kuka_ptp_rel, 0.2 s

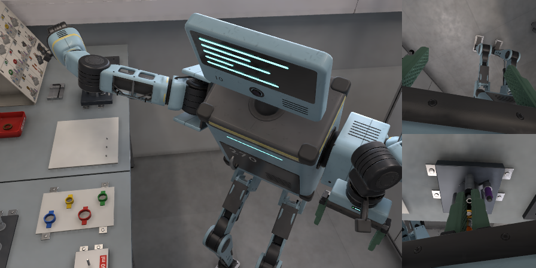R joints 138 59 80 59 67 93 94, 56 -804 88, -14 15 -98, -55 -83 -5, 9. L joints 31 128 30 129 -43 85 -133, 319 292 244, 0 0 -100, 0 -100 0, 110. Torso joints 367. Base. Camera 909 260 951, -65 -38 -66, -53 85 3

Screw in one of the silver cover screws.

R: PTP_REL {A1 -2.27, A2 0.45, A3 -0.44, A4 0.13, A5 2.74, A6 1.20, A7 24.06}
R: GRIP(0.1)
